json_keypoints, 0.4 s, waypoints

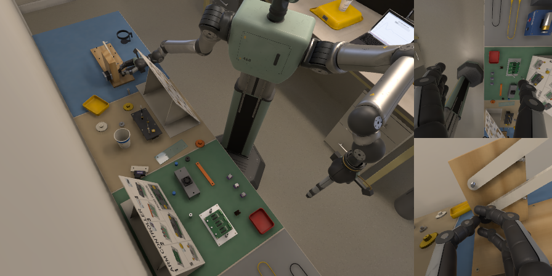R 103 -748 925, 81 -58 -8, -57 -78 -25, 18, tips 0 -13 143, 23 -6 141, 0 22 147, -23 -5 141. L 560 364 1327, 0 0 -100, 77 -63 0, 126, tips 0 76 145, 23 -74 147, 0 -74 147, -23 -74 147. Base. Camera 1077 72 2160, -52 -14 -84, -38 92 8
{"right": {"points": [5.5, -678.8, 934.6, 113.9, -733.3, 930.2, 92.4, -762.5, 920.7], "thumb": [0.0, -13.4, 143.5], "index": [23.0, -5.7, 140.7], "middle": [0.0, 21.8, 147.3], "ring": [-23.0, -5.3, 140.9]}, "left": {"points": [559.9, 364.1, 1446.8, 616.5, 317.6, 1326.9, 503.3, 410.0, 1326.6], "thumb": [0.0, 75.7, 144.9], "index": [23.0, -74.1, 146.5], "middle": [0.0, -74.1, 146.5], "ring": [-23.0, -74.1, 146.5]}, "base": [0.0, 0.0, 0.000]}

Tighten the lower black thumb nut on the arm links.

{"right": {"points": [2.9, -682.5, 938.2, 107.2, -742.8, 933.3, 94.2, -760.3, 925.9], "thumb": [0.0, 5.2, 134.2], "index": [23.0, -5.2, 141.0], "middle": [0.0, 2.4, 140.7], "ring": [-23.0, -5.5, 140.9]}, "left": {"points": [559.3, 364.0, 1446.9, 615.9, 317.4, 1327.0, 502.7, 409.9, 1326.8]}}
